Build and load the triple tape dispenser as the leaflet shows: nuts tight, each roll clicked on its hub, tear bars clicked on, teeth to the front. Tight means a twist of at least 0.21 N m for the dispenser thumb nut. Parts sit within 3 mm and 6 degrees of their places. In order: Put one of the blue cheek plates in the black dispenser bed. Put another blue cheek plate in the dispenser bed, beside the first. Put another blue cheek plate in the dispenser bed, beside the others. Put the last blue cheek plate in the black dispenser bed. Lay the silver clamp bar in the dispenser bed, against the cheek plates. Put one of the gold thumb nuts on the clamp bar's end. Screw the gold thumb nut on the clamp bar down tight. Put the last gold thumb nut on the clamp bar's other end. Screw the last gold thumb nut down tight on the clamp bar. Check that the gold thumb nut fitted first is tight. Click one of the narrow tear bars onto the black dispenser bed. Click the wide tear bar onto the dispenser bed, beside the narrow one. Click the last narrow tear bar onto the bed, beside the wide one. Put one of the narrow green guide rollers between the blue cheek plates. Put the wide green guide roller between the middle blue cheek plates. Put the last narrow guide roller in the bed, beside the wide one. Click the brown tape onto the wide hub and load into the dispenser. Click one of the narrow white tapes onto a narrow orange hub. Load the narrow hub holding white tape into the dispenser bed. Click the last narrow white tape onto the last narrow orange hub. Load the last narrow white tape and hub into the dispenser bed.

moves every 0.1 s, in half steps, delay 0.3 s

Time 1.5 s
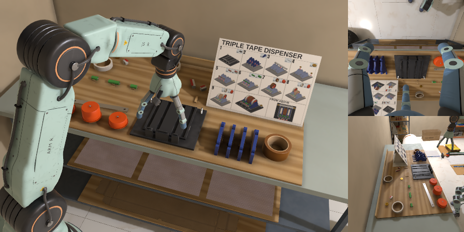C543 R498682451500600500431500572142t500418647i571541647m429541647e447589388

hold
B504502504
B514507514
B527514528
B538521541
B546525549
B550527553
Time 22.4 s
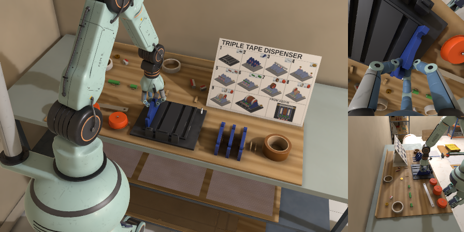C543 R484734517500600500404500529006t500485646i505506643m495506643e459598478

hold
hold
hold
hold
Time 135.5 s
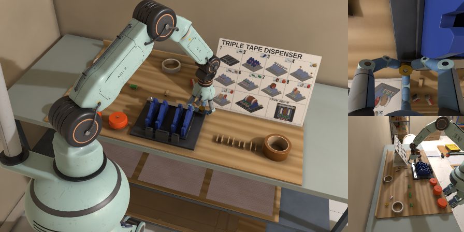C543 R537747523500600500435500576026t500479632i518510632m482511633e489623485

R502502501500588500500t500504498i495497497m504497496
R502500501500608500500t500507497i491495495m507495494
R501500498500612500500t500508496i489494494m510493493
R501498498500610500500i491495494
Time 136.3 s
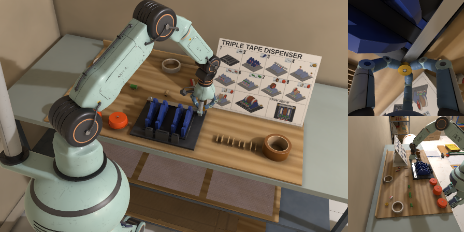C543 R537747524500600500536500593021t500479632i515509631m489513631e489623485

R501500498502500501500t500496500i504501500
hold
R500500500500500500500t500499500m498501500
Ri501501500m496501500
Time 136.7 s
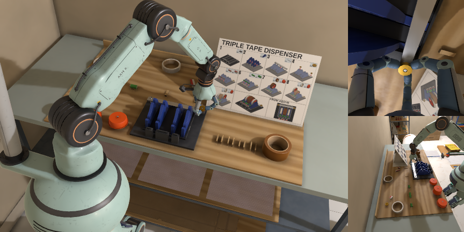C543 R538747524500600500552500585026t500477632i518510632m485513632e489623485

R500500500500492500500m496500500
R500498500500454500500i501502501
R499498502500412500500m498499501
R497500501500392500500
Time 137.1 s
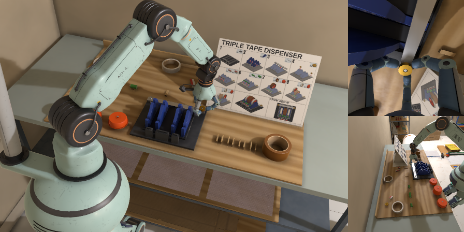C543 R538747524500600500552500586031t500475632i520511632m482514632e489623485

R497500501500388500500m499499500
R498500499500390500500
R498500499500396500500
R498500499500436500500
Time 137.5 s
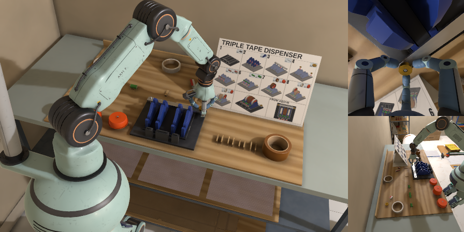C543 R537747523500600500490500599033t500475632i521512632m479513633e489623485

R500500500
hold
R500500500500500500500t500505500i496497500m504498500
hold
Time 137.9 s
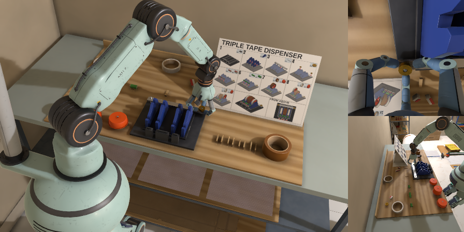C543 R537747523500600500435500576033t500475632i521512633m479512632e489623485

Ri496497500m504498500
Rt500498500i496498500m504498500
Ri499500500m504497500
Rm504497500
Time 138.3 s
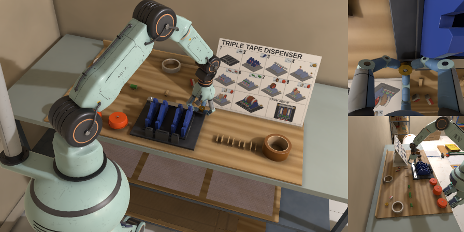C543 R537747523500600500435500576027t500478633i518510633m482511632e489623485

Rt500503499i497498498m502499498
Rt500506498i493496496m505497496
R501502498500508500500t500505498i494497496m504498496
R503500499500546500500t500504498i493497496m505497496
R502500501500588500500t500504498i493496496m506497496
R503500499500606500500t500505498i492496495m507496496
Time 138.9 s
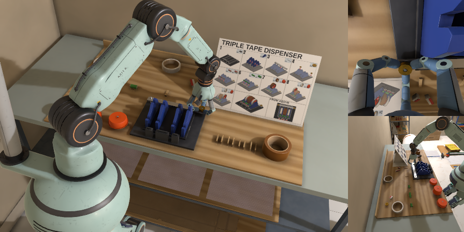C543 R537747523500600500435500576024t500478632i517509633m484509632e489623485

R503500499500610500500t500506497i490495494m508495495
R503500499500608500500i489495493m509494494
R503500499500602500500i491496495m507495496
R503498499500564500500t500502500i497499499m502499499
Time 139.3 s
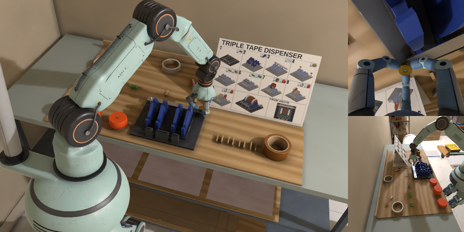C543 R537747523500600500485500599023t500479632i516509632m485509632e489623485

R502498501500522500500t500499500i501501500m499501500
R500500500500504500500t500497500i503502500m497502500
Rt500496500m497502500
Rt500497500i502501500
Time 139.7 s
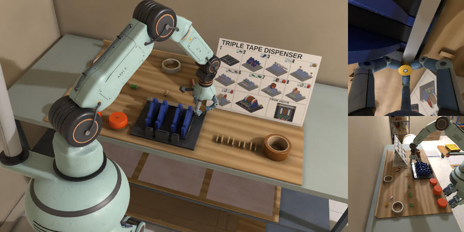C543 R538747523500600500551500586023t500479632i516509632m485509632e489623485

Rt500499500
hold
R500500500500492500500
R500500500500454500500i501501500
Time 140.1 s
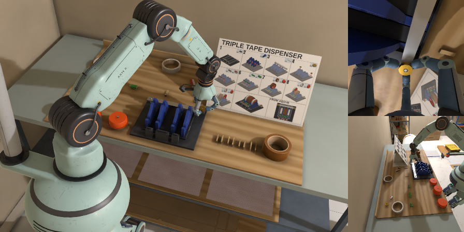C543 R538747523500600500553500585030t500475632i519510632m482511632e489623485

R499500502500412500500
R499500502500392500500
R499500502500390500500i501501500m498501500
R498500499500390500500
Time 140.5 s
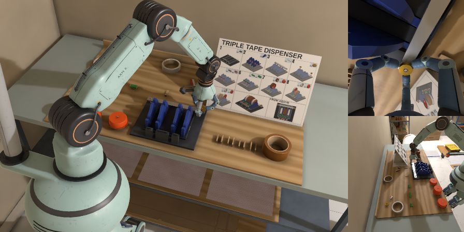C543 R537747523500600500530500595030t500475632i520511632m481512632e489623485

R498500499500398500500
R500500500500438500500m499500500
R500500500500476500500
hold
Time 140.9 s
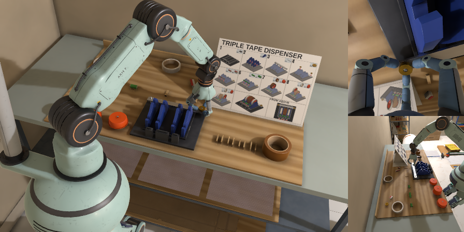C543 R537747523500600500451500587032t500475632i521512632m480512632e489623485

Rt500505500i496498500m504497500
hold
Ri496498500
Rt500499500i496498500m504498500
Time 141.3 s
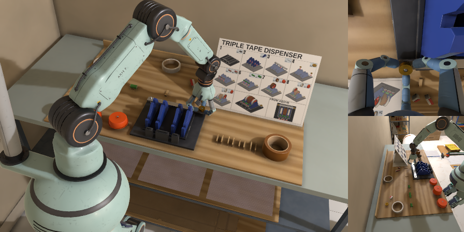C543 R537747523500600500435500576033t500475632i521512632m480512632e489623485

R500500500500508500500i501500500m504498500
R500502500500548500500t500499500i499499500m501500500
R500502500500588500500t500503499i495497497m504498497
R501502498500606500500t500506497i491495495m507495494
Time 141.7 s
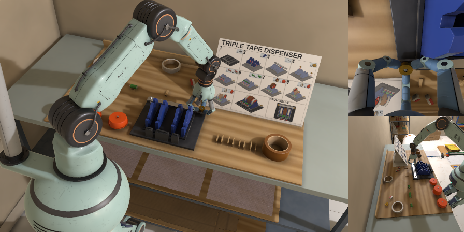C543 R537747523500600500436500576025t500479632i517510633m484510633e489623485

R503500499500610500500t500509495i489495493m510493492
R503500499500610500500i491495494m509493493
R503500499500604500500t500507496
R501498498500566500500
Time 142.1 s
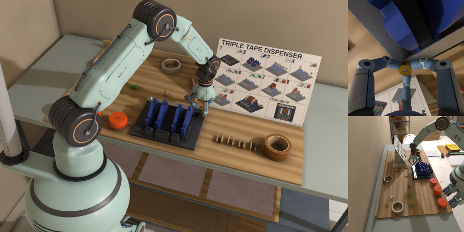C543 R537747524500600500495500600022t500479632i516509632m485510632e489623485

R500498500m508493495
hold
hold
R500500500500500500500t500505497i493496496m506494495
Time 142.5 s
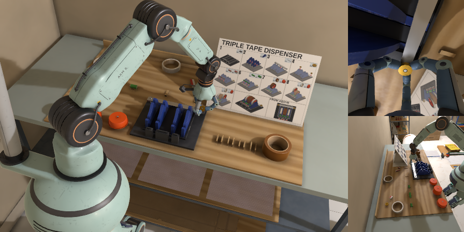C543 R538747524500600500552500585021t500480632i515509631m486510631e489623485

Rt500503499i496497498m504496498
Rt500501499i499499499m501499499
Rt500499500i501500500m499501500
Rt500497500i502502500m497502500
Rt500496500i503502500m497502500
R500500500
Rt500499500
Rt500501500
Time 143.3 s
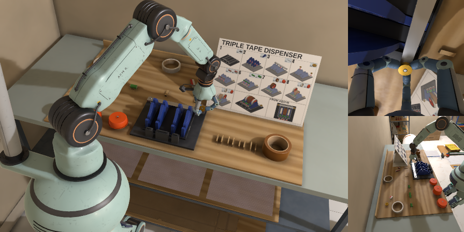C543 R538747524500600500552500585025t500478632i517510632m484511632e489623485

R500500500500492500500
R500500500500454500500
R500500500500412500500
R500500500500394500500
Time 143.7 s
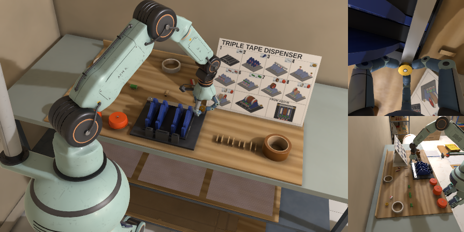C543 R538747524500600500552500586030t500476632i519511632m482512632e489623485

R498500499500392500500
R498500499500390500500
R500500500500396500500
R500500500500436500500i501500500m498501500
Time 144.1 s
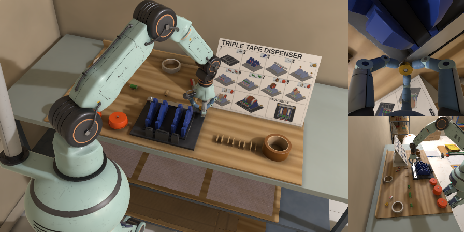C543 R537747523500600500490500599030t500476632i519511632m482512632e489623485

R500500500500478500500m498500500
hold
Rt500505501i497498501m503497501
hold
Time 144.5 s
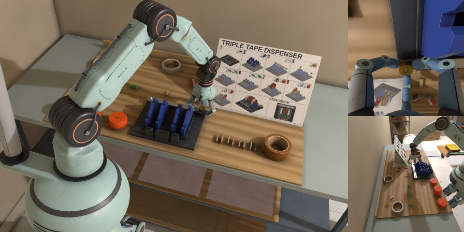C543 R537747523500600500435500576030t500476632i519511632m481513632e489623485

Ri496498501
Rt500499500i501500500m504497500
R500502500500508500500m505497500
R500502500500546500500t500501499i498498499m502498499
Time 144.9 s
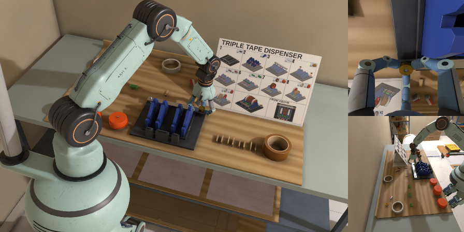C543 R537747523500600500435500576026t500479633i518511633m483511633e489623485

R500502500500588500500t500505497i493496496m504497496
R500502500500608500500t500508496i488495494m507494493
R502502501500612500500t500509495i487495493m509493492
R503500499500610500500t500508496i489495494
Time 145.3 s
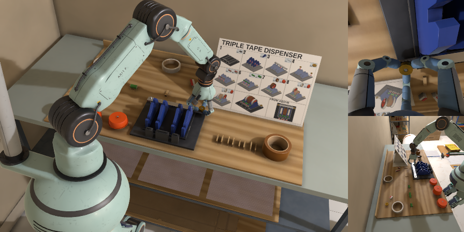C543 R537747523500600500455500589024t500479633i519510633m485510633e489623485

R503500499500602500500t500506497i492497496m506493495
R503500499500566500500t500502499i498499499m501496499
R503500499500522500500t500499500i502501500m497499501
Rt500497500i504501500m494500501
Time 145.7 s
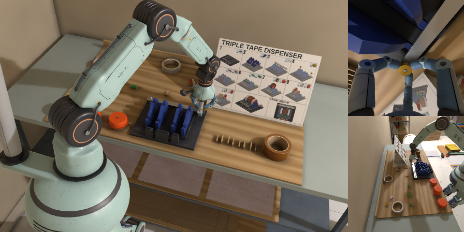C543 R537747524500600500535500594022t500480632i516508632m489515632e489623485

Rt500496500i504502500
hold
Rt500499500m496500501
Rm498500500
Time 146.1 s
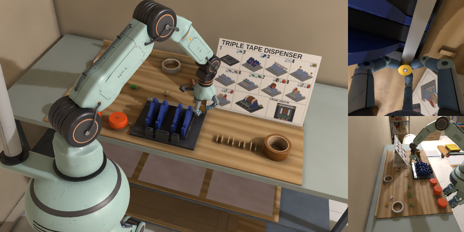C543 R538747524500600500552500585027t500477632i519510632m486515632e489623485

R500500500500494500500t500501500
R498500499500454500500
R498502499500412500500
R497500501500394500500
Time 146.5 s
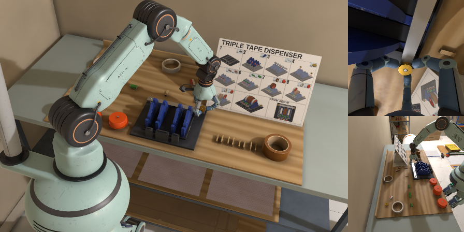C543 R538747524500600500552500586031t500476632i520511632m482514632e489623485

R499500502500390500500
R500500500500388500500
R500500500500398500500m499500500
R500500500500436500500
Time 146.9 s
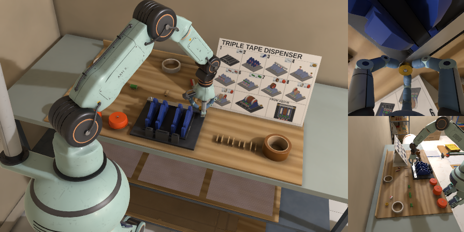C543 R537747523500600500490500599031t500476632i521511632m482514632e489623485

hold
hold
Rt500502500i496499501m502495500
Rt500501500
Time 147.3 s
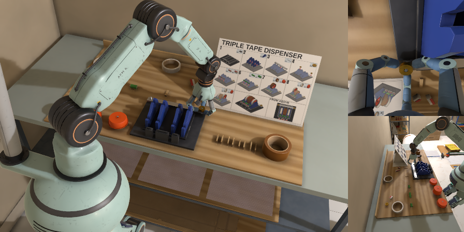C543 R537747523500600500435500576032t500476632i521511632m482514632e489623485

R500500500500508500500m503495500
R500502500500546500500i496498500m504497500
R500502500500588500500t500502499i498499499m501499499
R502502501500606500500t500505498i494498497m505497497
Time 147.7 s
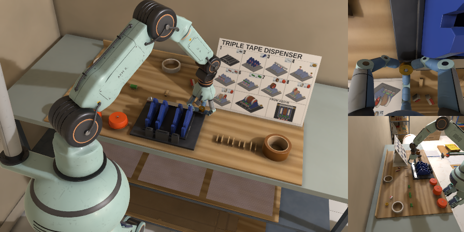C543 R537747523500600500436500577028t500476633i518510632m483510632e489623485

R502502501500610500500t500508496i490497494m508494493
R503500499500612500500t500508496i489496494m510493493
R503500499500602500500t500505497i492497496m507493495
R503500497500564500500t500501500i498500499m501496499
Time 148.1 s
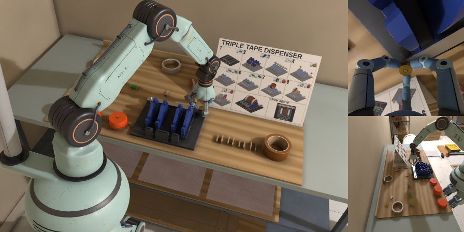C543 R537747523500600500495500600025t500478632i517508632m484512633e489623485

R503500497500522500500t500498501i503502501m497499501
Rt500497500i504503501m494499501
Rt500497500
hold
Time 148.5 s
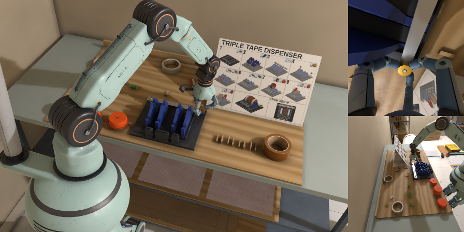C543 R537747524500600500552500586024t500478632i516507631m489517632e489623485

Rt500501500m496497500
R500500500t500501500i501501500
R500500500500492500500
R500500500500454500500
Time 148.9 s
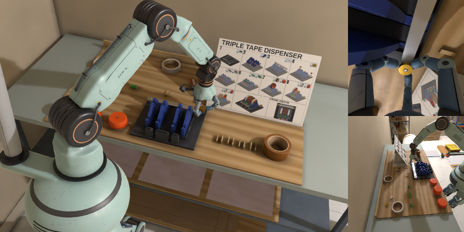C543 R538747523500600500552500585030t500475632i520509632m484515633e489623485

R500502500500412500500
R497502501500394500500
R497500501500390500500
R497500501500388500500
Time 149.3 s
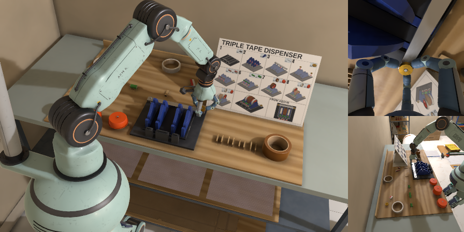C543 R538747523500600500530500595031t500476632i520510632m482513632e489623485

R500500500500398500500
R500502500498436499500
hold
R500500500500496500500
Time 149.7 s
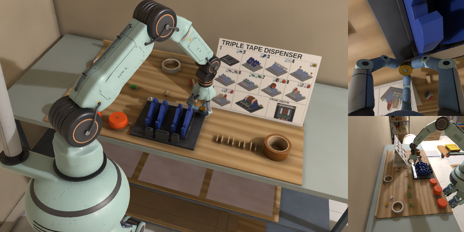C543 R537747523500600500451500587031t500476632i520510631m482513632e489623485

Rt500506500i497500502m503496500
hold
Rt500501500i496499501m503496500
Rt500499499i501501500
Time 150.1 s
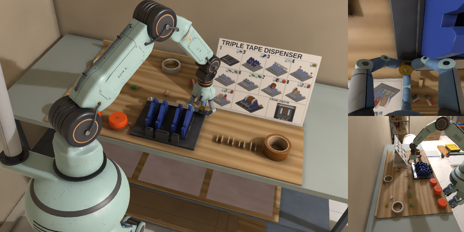C543 R537747523500600500435500576030t500476632i520510631m482513632e489623485

Rt500504497i496498497m504497497
Rt500508496i492496496m507495495
R500502500500508500500t500510495i489494494m510494493
R499500502500548500500t500510495
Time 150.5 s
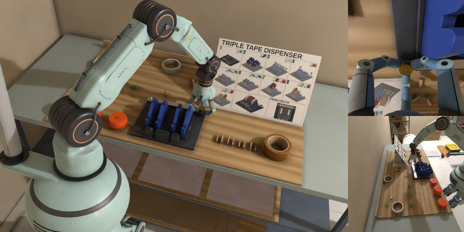C543 R537747523500600500435500576027t500476633i518510632m483510633e489623485

R499500502500590500500
R500500500500608500500
R500500500500610500500i490497495m507491494
R503500499500612500500
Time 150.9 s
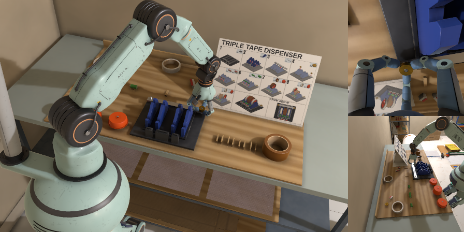C543 R537747523500600500455500589025t500477633i518509631m486511632e489623485

R503500499500602500500t500506497i493499497m504491496
R503500497500564500500t500502499i499499499m500497499
Rt500499500i502500500m496499501
R503500497502504501500t500496500i504501500m494500501
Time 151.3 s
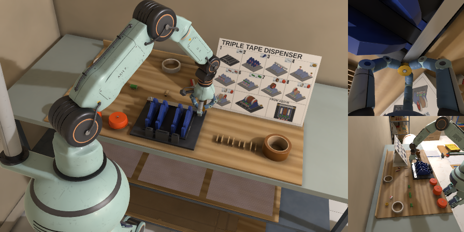C543 R537747524500600500535500594022t500479632i515507631m490515631e489623485

Rt500495500i504502500m494501501
hold
R500500500t500499500
hold
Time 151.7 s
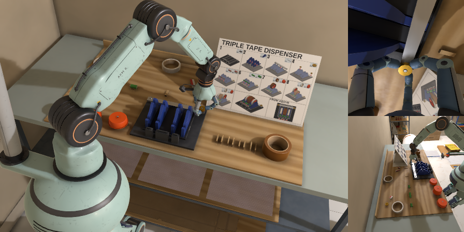C543 R538747524500600500553500585026t500477633i519507631m487514631e489623485

R500500500500492500500
R500500500500454500500t500501500i501502501m497499500
R499500502500412500500m497498501
R497500501500394500500
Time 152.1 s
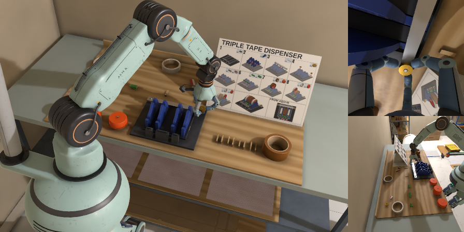C543 R538747523500600500552500586032t500474633i521509631m483516632e489623485

R498500499500392500500i501502501
R498500499501390498500m499500500
R498500499501398498500
R498500499498436499500
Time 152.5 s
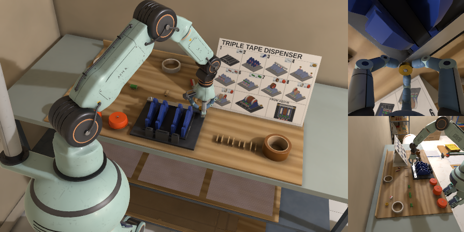C543 R537747523500600500489500599032t500475633i521510631m480514633e489623485

Ri501500501
R500502500500496500500
Rt500506500i497499501m503496500
Ri496498501
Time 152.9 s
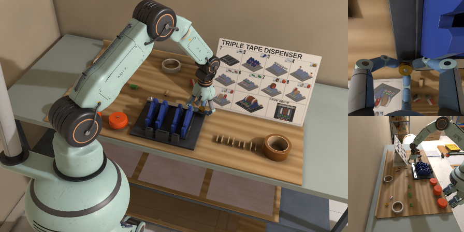C543 R537747523500600500435500576033t500475633i521512632m480514633e489623485

R502500501500510500500t500500499m503496500
R499502502500548500500t500499499i496498501m504497500
R499502502500588500500i500500501m504497500
R504502501500606500500t500501500i499501500m501500500
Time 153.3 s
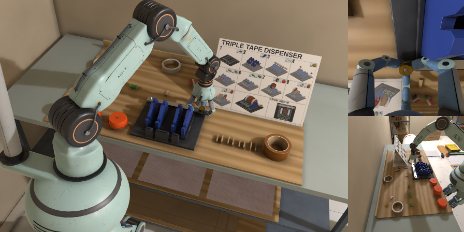C543 R537747523500600500435500576027t500477634i518511632m482511633e489623485

R504504499500610500500t500504498i495499497m504497496
R503504499500614500500t500507497i492496495m507494494
R503502499500606500500t500508496i490496495m509492493
R503502497500564500500t500505497i494498497m506493495
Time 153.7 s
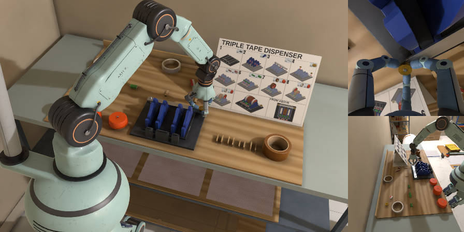C543 R537747524500600500494500600026t500477633i517509632m484511633e489623485

R501500496500524500500t500501499i501502500m498496498
R501500496t500498501i505505502m492498501
Rt500498501i506505502m490498501
Ri506505502m490497501
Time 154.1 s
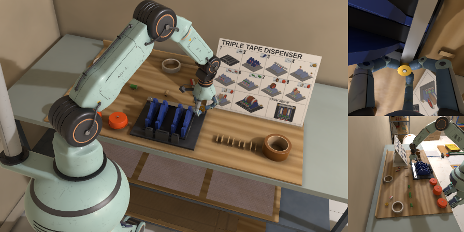C543 R537748524500600500551500586024t500478632i515507631m489516632e489623485

Rt500499500i506504502m493496501
Rm498498500
R499502502500492500500i504503502
R499502502500454500500
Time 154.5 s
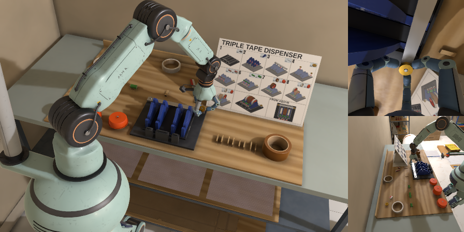C543 R538747523500600500552500585032t500476633i520511631m480514632e489623485

R500502500500412500500
R500502500500394500500i503501503
R497502501498388499500i503500503
R497502501498386499500i503499503
